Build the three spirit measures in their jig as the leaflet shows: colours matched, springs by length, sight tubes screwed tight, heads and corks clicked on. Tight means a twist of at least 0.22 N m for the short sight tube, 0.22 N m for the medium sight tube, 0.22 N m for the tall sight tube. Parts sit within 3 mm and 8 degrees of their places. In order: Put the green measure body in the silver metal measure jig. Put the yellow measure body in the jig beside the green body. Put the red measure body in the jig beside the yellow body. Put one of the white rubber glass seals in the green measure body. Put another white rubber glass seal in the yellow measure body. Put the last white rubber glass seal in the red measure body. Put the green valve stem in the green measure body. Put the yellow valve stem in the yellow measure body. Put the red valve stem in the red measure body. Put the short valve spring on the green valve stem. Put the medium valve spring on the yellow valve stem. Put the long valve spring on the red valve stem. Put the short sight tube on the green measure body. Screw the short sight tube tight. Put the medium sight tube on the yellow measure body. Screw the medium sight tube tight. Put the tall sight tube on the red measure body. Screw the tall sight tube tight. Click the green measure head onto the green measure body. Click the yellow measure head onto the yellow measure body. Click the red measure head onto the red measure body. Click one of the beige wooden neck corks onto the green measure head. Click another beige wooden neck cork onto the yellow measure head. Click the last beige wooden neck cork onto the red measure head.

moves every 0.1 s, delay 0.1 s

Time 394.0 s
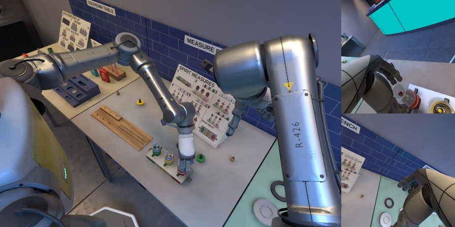C546 R552597339500600500587500549104t509490633i525612635m507613635r489613631e537582248 L516694366500600500486500599052t513483634i526416636m507415636r489457571e457600439

L498499500
hold
hold
hold
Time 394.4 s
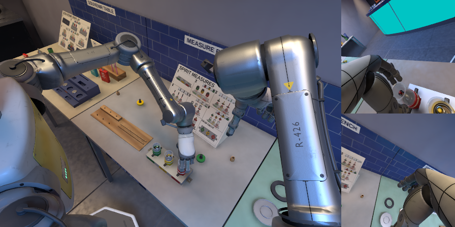C546 R552597340500600500587500549104t509490633i525612635m507613635r489613631e537582248 L516694366500600500486500599052t513483634i526416636m507415636r489457571e457599440

Lt500499500i499501500m500502500
Lt501496500i499505500m500505500
Lt501495500i500505500m500506500
Li500505500m500506500
Lt501496500i500505500m500506500
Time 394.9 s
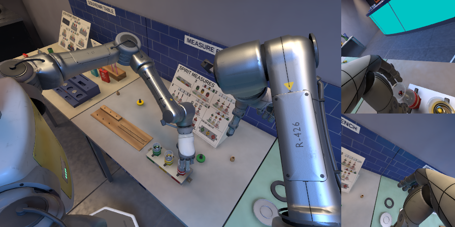C546 R552597340500600500587500549104t509490633i525612635m507613635r489613631e537582248 L516694366500600500486500599044t514480634i525420636m507419636r489457571e457599440

Lt501496500i500505500m500506500
Li500505500m500506499
Lt500501500i500506500m500501499
Lt500493499i500503499m499504498
